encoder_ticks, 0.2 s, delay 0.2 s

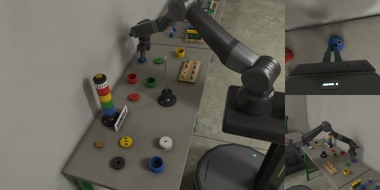R joints 22 69 47 4 55 -20, 711 -315 35, 17 -1 -98, -6 -100 0, 11. Torso joints 519. Base. Camera 200 856 911, 31 -66 -69, -94 -33 -10
2295,2829,2585,2095,2669,1817,11,519,0,0,2048

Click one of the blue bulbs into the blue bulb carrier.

2295,2825,2586,2094,2675,1817,0,520,0,0,2048
